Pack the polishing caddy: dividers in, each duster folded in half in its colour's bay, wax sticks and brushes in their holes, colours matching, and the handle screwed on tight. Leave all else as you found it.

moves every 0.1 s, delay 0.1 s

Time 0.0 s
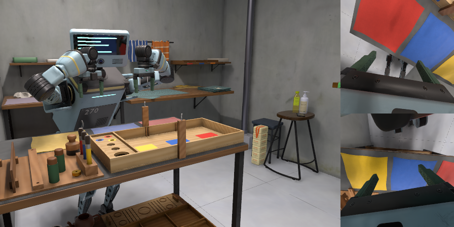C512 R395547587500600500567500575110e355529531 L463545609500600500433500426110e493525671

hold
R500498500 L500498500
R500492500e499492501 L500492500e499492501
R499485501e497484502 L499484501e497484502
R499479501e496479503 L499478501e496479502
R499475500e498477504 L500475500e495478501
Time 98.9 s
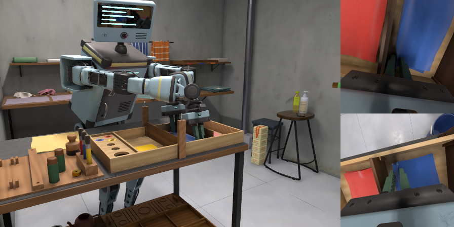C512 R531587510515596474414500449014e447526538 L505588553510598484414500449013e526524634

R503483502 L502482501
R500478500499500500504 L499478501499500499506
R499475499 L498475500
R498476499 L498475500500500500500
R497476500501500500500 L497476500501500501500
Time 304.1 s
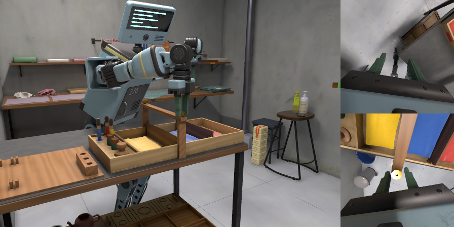C512 R510550480500600501556499583037e443514514 L532531654499600500459500409060e541497728

R499500499500501500496
R500500500
R500500500500500500496
hold
R500500501500500500496
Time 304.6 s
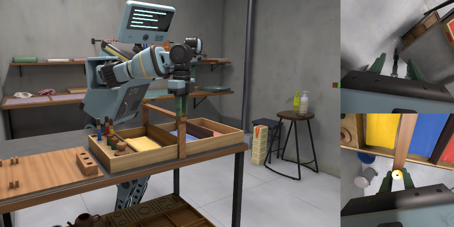C512 R509550480500600501557499582027e443514514 L532531654499600500459500409060e541497728

hold
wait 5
R500500500500509500500
R500500500500519500500
R500500500500530500500
R500500500500538500500
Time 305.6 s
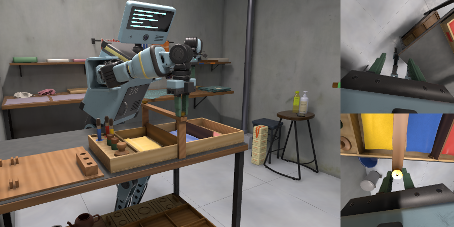C512 R509550480500600500572499570027e443514514 L532531654499600500459500409060e541497728

R500501500500543500500e499498500
R500500500500547500500
R500501500500548500500
R500501500500549500500
R500501500500549500500
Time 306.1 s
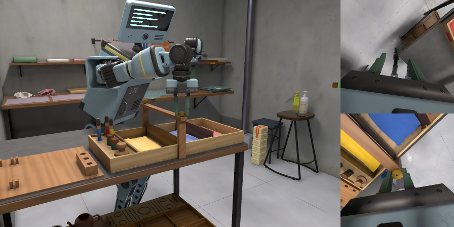C512 R510550480501600500600499491027e442514514 L532531654499600500459500409060e541496728

R500501500500548500500
R500500500500548500500
R500500501501549500500
R500500501501549500500
R500500500500548500500
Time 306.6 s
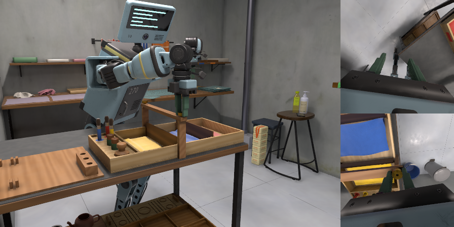C512 R510550480501600500553500415027e443515514 L532531654499600500459500409060e541496728

R499500500500548500500
R499500500500548500496
R499500501500548500500
R500500501500549500500
R499500501501549500500
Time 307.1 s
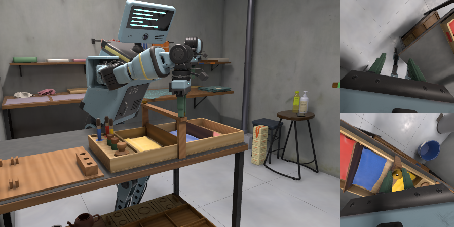C512 R510550479501600499465500406026e443516514 L532531654499600500459500409060e541496728

R499500501501548500500
R499500501501548500500
R499500501501549500500
R499500501501549500500
R500500501501548500500
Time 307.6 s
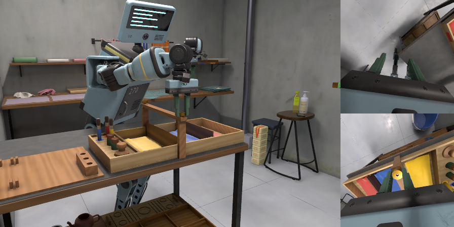C512 R509550479501600499404500472026e443517514 L532531654499600500459500409060e541496728

R500500501501548500500
R500500501501548500500e500499500
R500500501501548500500e499499500
R500500501501549500500
R500500501500549500500
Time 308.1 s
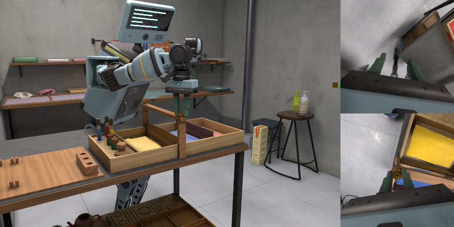C512 R509550480500600500420500559026e443517514 L532531654499600500459500409060e541497728

R501500501500548500500
R501500501501545500500
R501500501501541500500
R501500501500533500500
R501500501500524500500
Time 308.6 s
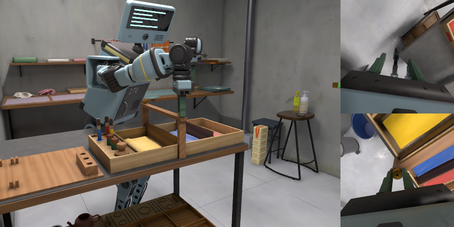C512 R509550480500600500491500600026e444518514 L531531654500600500459500409060e541496728

R501500501500513500500
hold
hold
R501500501500500500514
R501500501500500500512
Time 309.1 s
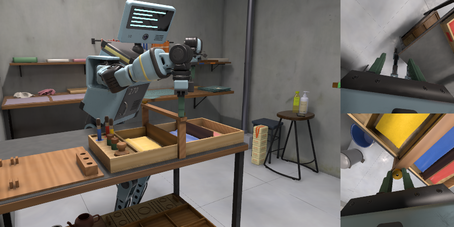C512 R509550480500600500508500600026e444519514 L531531654500600500459500409060e541496728

hold
hold
hold
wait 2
R500499499500490500500
R500499499500479500500
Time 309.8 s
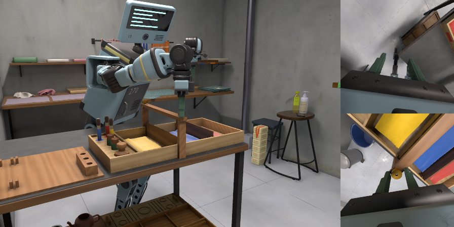C512 R509550480500600500506500600038e444519514 L532531654499600500459500409060e541496728

R500500500500468500500
R500500500500459500500
R500500500500453500500
R500500500500450500500
R500500500500449500500
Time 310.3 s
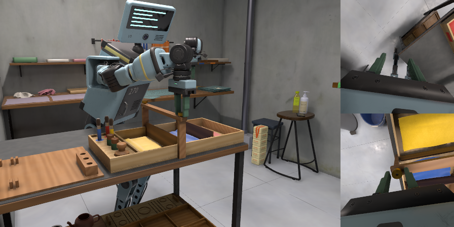C512 R509550480500600500438500579038e444518514 L532531654499600500459500409060e541496728

R500500500500449500500
R500500500500448500500
R500500500500448500500
R500500500500448500500
R500500500500448499500
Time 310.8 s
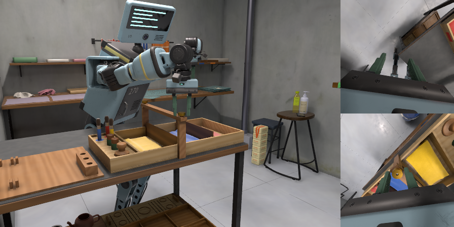C512 R509550480500600500400500492038e444517514 L532531654499600500459500409060e541496728

R500500500500448499500
R500500500500448500500
R500500500499449500500
R500500500499449500500
R500500500500448500500
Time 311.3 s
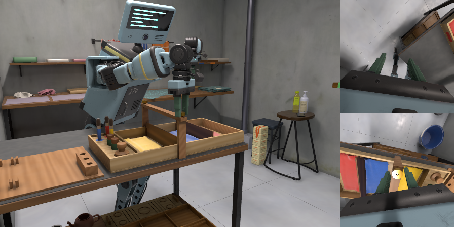C512 R509550480500600500451500413038e443516514 L532531654499600500459500409060e541496728

R501500500500448500500
R501500500500448500500
R500500500500448500500
R500500500500449500500
R500500500500449500500
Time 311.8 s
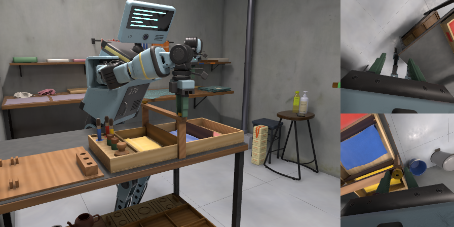C512 R510550480501600500546500411038e443515514 L532531654499600500459500409060e541496728

R500500500500448500500
R500500500500448500500
R500500500500448500500
R500500500500448500500
R499500500500448500500
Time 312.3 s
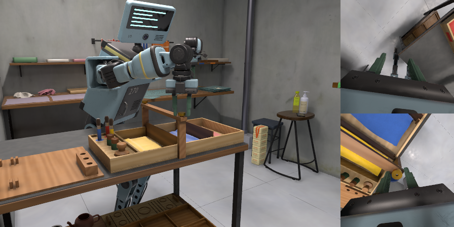C512 R510550480500600500599500490038e443515514 L532531654499600500459500409060e541496728

R499500500500449500500
R500500500500452500500
R501500499500456500500
R501500500500465500500
R500500500499474500500
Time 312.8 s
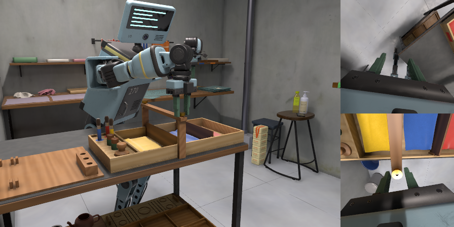C512 R510550480500600501570499571038e443514514 L532531654499600500459500409060e541496728

R499500500499486500500
R499499500500496500500
R500500500
hold
hold
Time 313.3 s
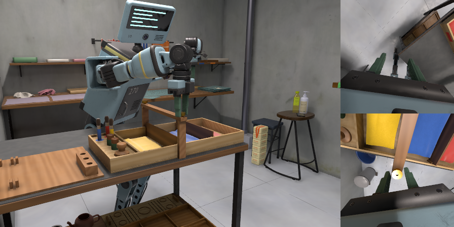C512 R509550480500600500556500583038e442514514 L532531654499600500459500409060e541496728

hold
R500500500500500500496
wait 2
R500500500500500500496
hold
R500500500500500500496
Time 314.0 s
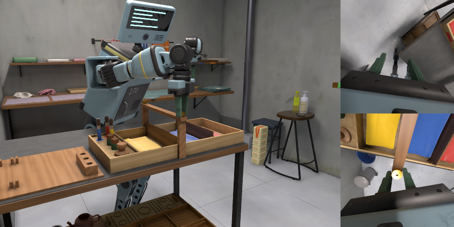C512 R509550480500600500556500583030e443514514 L532531654499600500459500409060e541496728

hold
R500500500500500500496
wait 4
R500499500500509500500
R500499500500518500500
R500499501500527500500
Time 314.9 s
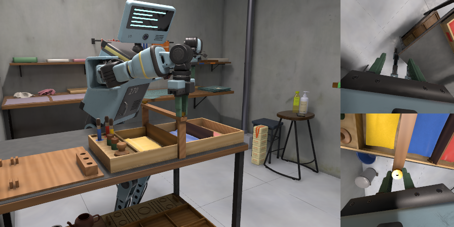C512 R509550480500600500561500579027e443514514 L532531654499600500459500409060e541497728

R500500501500535500500
R500500501500541500500
R500500501500544500500
R500500501500545500500
R500500501500545500500
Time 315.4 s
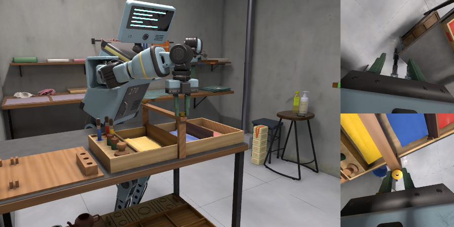C512 R509550480500600500597500524027e443515514 L532531654499600500459500409060e541496728

R500500501500545500500e499498500
R500500501501545500500
R500500501501545499500
R500500501500545500500
R500499501500545500500
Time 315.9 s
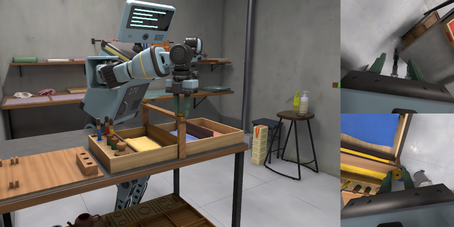C512 R510551480501600500581500442027e443515514 L532531654499600500459500409060e541496728

R500499500500545500500
R499500500500543500500
R499500500500539500496
R499500500500531500500
R499500500500523500500
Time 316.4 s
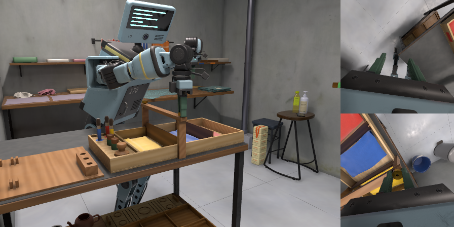C512 R510550480501600500514500401026e443515514 L532531654499600500459500409060e541496728

R499500501500513500500
R499500501501505500506
hold
hold
hold
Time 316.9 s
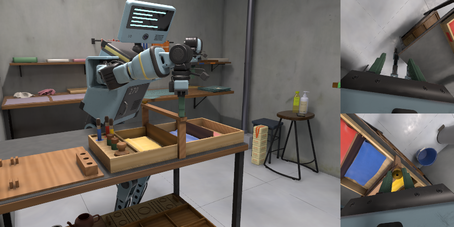C512 R510550480501600500493500400027e443516514 L532531654499600500459500409060e541496728

hold
R500500501500507501500
R500499501500516501500
R500499501500524500500
R500499501500530500506
R500500501500535500500
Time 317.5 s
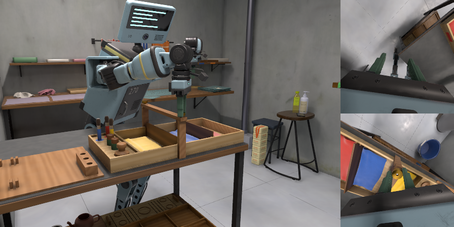C512 R509550480500600500466500406028e443516514 L532531654499600500459500409060e541496728

R501500500500537500500
R501500500500535500500
R500500500500532500506
R500500501500527500506
R500500501500520500506
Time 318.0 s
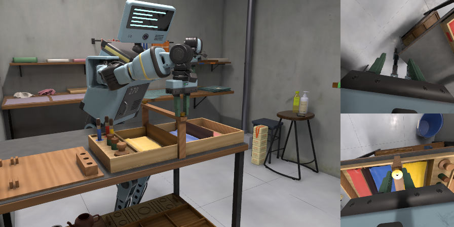C512 R509550480500600500417500445028e444516514 L532531654500600500459500409060e541496728

R501500500500511500500
R501500500
hold
hold
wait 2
R501500500500507499500
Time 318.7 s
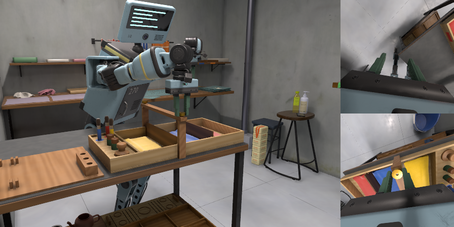C512 R509550480500600500410500457027e444517514 L531531654500600500459500409060e541496728

R501500500500516499500
R500500501500524500500
R500500501500530500500
R500500500501534500500
R500500500501536500506
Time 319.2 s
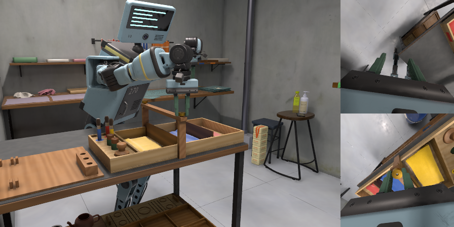C512 R509550480500600499400500495027e443517514 L532531654500600500459500409060e541496728

R500500500500536500506
R500500500500533500500
R500500500500527500506
R500500500500520500500
R500500500500511500500
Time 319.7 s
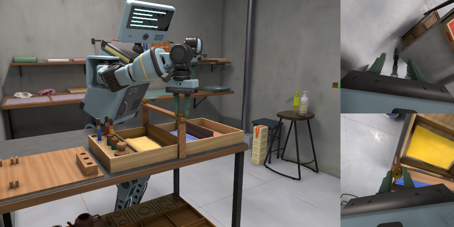C512 R509550480500600500414500551027e444518514 L532531654499600500459500409060e541496728

hold
R499500500500500500506
hold
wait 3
R500500499500507500500
R500500499500515500500
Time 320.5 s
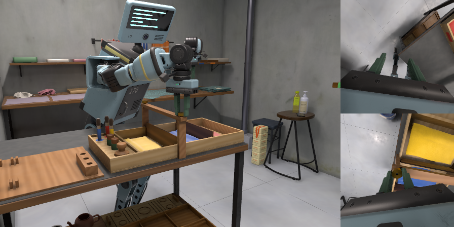C512 R509550480500600500418500558026e444518514 L532531654499600500459500409060e541496728

R500500500500523500500
R500500500500530500500e498498499
R500500500500535500500
R500500500500538500506
R500500500500537500500
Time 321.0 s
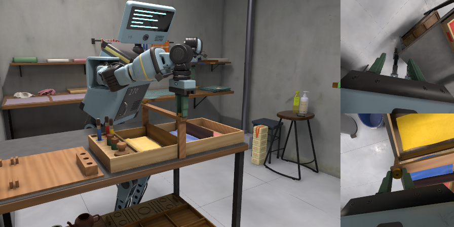C512 R509550480500600500458500591028e444518514 L532531654499600500459500409060e541497728

R500500500500533500500
R500500500500526500500
R500500500500519500506
R500500500500511500500
R500500500500504500506
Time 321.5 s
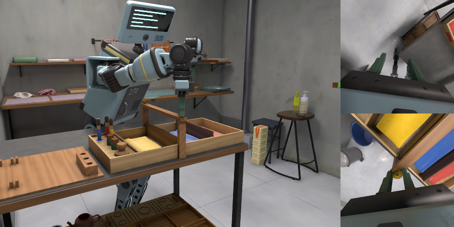C512 R509550480500600500506500600027e444518514 L532531654499600500459500409060e541497728

hold
hold
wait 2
R500500500500500500515
R500500500500500500511
hold
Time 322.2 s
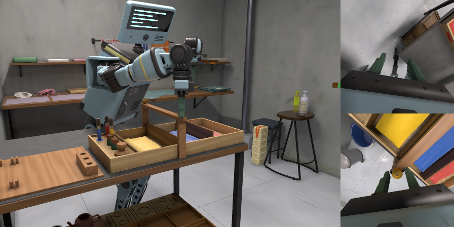C512 R509550480500600500507500600042e444518514 L532531654499600500459500409060e541497728

hold
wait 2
R500500500500491500500
R500500500500480500500
R500500500500470500500
R500500500500462500500
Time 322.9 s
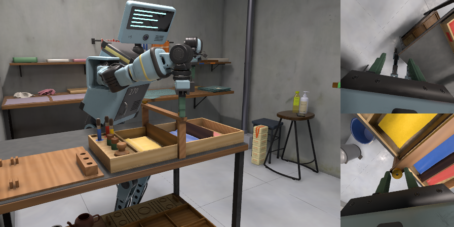C512 R509550480500600500493500600038e444518514 L532531654499600500459500409060e541497728

R500500500500456500500
R500500500500452500500
R500500500500451500500
R500500500500451500500
R500500500500454500500
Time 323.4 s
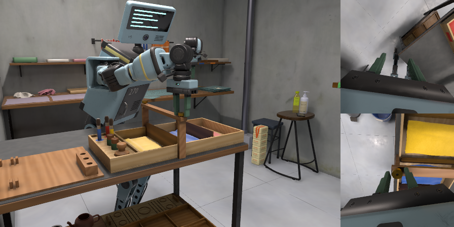C512 R509550480500600500421500562038e444517514 L532531654499600500459500409060e541497728

R500500500500458500500
R500500500500466500500
R500500500500476500500
R500500500500487500500
hold
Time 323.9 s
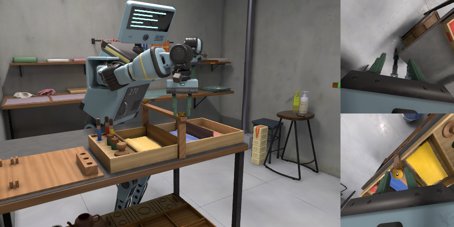C512 R509550480500600500400500496038e444517514 L532531654499600500459500409060e541497728

hold
R500500500500500500481
hold
hold
R500501501
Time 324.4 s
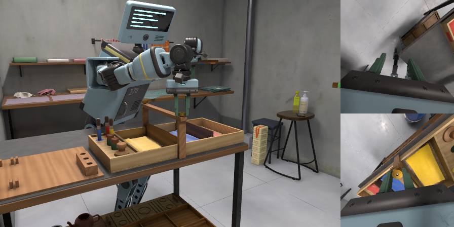C512 R509550480500600500400500492026e444517514 L532531654499600500459500409060e541497728

R500501501500500499490
R500501501500500499490
R500501501500500500490
hold
hold
R500500501500504500500
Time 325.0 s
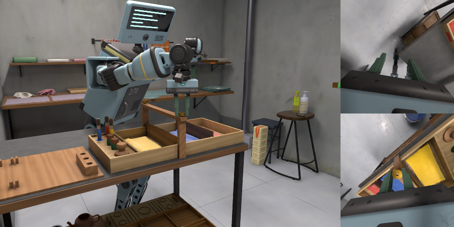C512 R509550480500600500400500492025e443517514 L532531654499600500459500409060e541497728

R500500501500509500500
R500500501500511500500
R500501501500511500500
R500501501500512500500
R500500501501511500500
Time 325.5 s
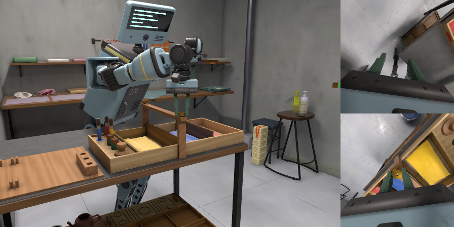C512 R509550480500600499400500506025e443517514 L532531654499600500459500409060e541497728

R500500501501508500500
hold
hold
R500500501500506500500
R500500501500510500500
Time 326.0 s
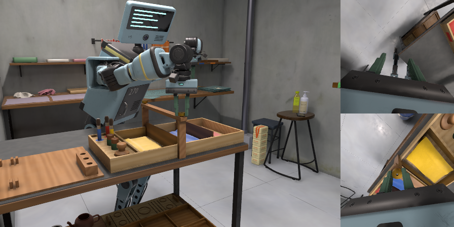C512 R509550480500600500401500514025e443517514 L532531654499600500459500409060e541497728

R500500501500512500500
R500500501500512500500
R500500501500512500500
R500500501501512500500
R500500500501509500500
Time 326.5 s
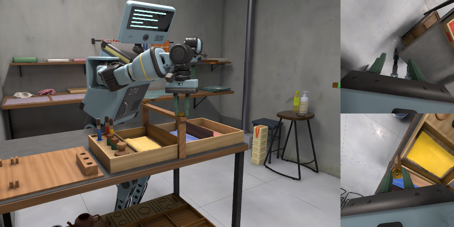C512 R509550480500600500405500531026e443517514 L532531654499600500459500409060e541497728

hold
hold
R500500500500506500500
R500500499500510500500
R500501499500512500500
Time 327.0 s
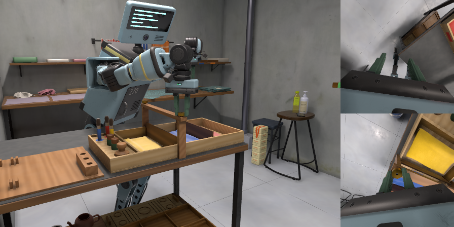C512 R509550480500600500408500539027e444517514 L532531654499600500459500409060e541497728

R500501499500512500500
R500501500500512500500
R500501500500511500500
hold
R500501500500503500500
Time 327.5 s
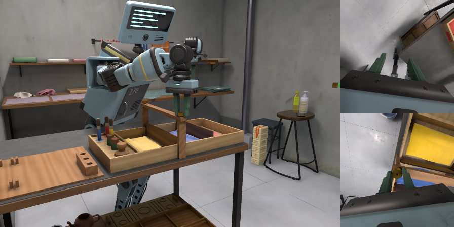C512 R509550480500600500417500555027e444518514 L532531654499600500459500409060e541497728

hold
hold
R500501500500505500500
R500501500500510500500
R500501500500515500500
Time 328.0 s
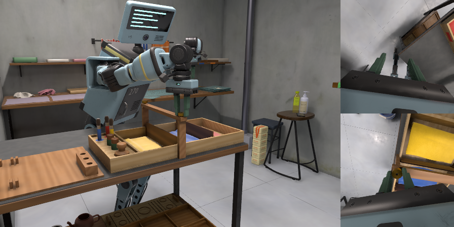C512 R509550480500600500420500560027e444518514 L532531654499600500459500409060e541497728

R500501500500519500500
R500501500500521500500
R500501500500522500500
R500500500500521500500
R500500500500519500500
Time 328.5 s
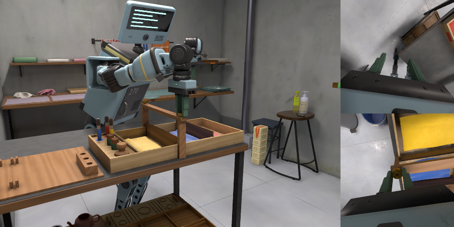C512 R510551480500600500446500584026e444518514 L532531654499600500459500409060e541497728

R499500500500518500500
R499500500500514500500
R499500500501508500500
hold
hold
